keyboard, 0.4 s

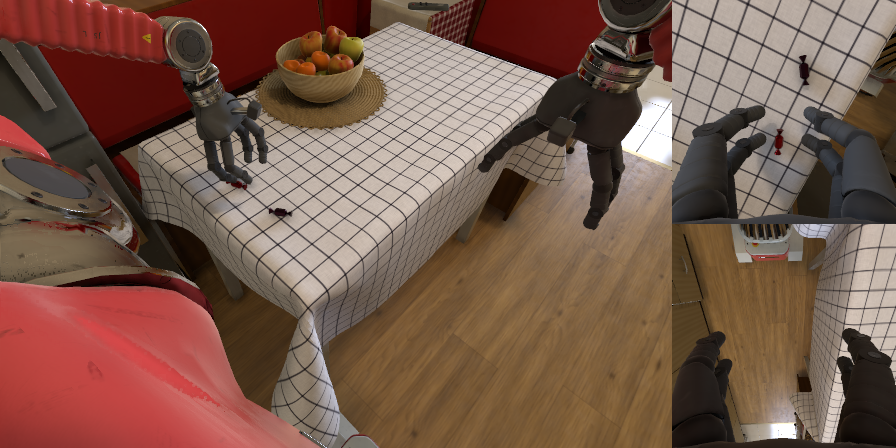R 278 335 346, 0 100 0, -71 0 70, 126, tips 18 -74 147, 18 74 147, -18 74 147, -18 -74 147. L -175 465 526, 24 97 -6, -35 3 -94, 42, tips 18 29 147, 18 -29 146, -18 -29 146, -18 30 146. Camera 545, 0 77 63, 100 0 0

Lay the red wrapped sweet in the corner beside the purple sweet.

L> a25 f5 w18 e2 j3
